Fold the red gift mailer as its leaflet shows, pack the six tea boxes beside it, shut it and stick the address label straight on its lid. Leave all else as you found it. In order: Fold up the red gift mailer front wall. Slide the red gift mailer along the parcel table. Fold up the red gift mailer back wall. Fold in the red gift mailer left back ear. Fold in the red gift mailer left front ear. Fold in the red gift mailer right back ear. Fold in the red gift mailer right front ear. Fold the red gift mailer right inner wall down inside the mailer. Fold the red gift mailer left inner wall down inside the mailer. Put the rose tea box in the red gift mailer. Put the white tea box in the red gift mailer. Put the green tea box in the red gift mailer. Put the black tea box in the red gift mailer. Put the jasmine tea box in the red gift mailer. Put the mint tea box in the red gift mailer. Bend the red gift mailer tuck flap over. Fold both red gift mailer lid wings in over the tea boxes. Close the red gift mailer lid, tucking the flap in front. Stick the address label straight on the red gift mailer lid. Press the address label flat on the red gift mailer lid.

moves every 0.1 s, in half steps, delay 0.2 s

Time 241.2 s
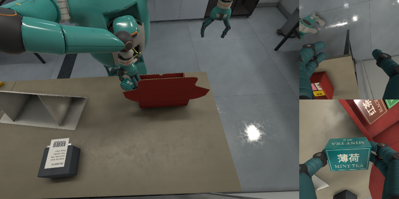C559 R472642355495600493585500447063t500458645i512539646m488539646e419548323 L582629429500600500598500480088t500553645i512448647m488448647e572550500

R559500497500470500500
R552504491500470500500
R544510483501468498500
R543512479501466498500
R544512477498466499500
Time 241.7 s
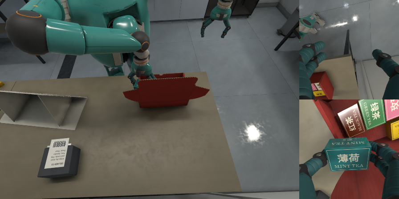C559 R488643354497600492596500474063t500458645i512539646m488539646e430551325 L582629429500600500598500480088t500553645i512448647m488448647e572550500

R543512479498466499500
R541518480501468498500e523514506
R525540486501480498500
R506558491
R499542498
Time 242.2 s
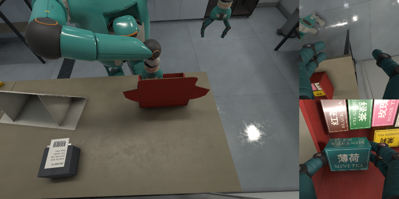C559 R499648348501600492600500504063t500458645i512539646m488539646e436556326 L582629429500600500598500480088t500553645i512448647m488448647e572550500

R501512498
R500500500
hold
R499504502
R499518502
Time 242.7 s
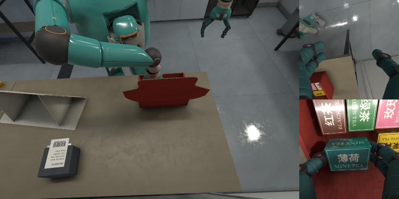C559 R499655347501600492600499505063t500458645i512539646m488539646e438561326 L582629429500600500598500479088t500553645i512448647m488448647e572550500

R501534504
R501540502
R502540501
R502530501
R499520502
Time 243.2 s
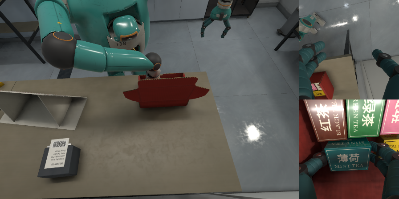C559 R499661348501600492600500505063t500458645i512539646m488539646e439565326 L582629429500600500598500480088t500553645i512448647m488448647e572550500

R498510499
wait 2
Rt500511499i500491499m500491499
Rt500499500i500499500m500499500
Rt500498500i500501500m500502500
Rt500498500i500503500m500503500
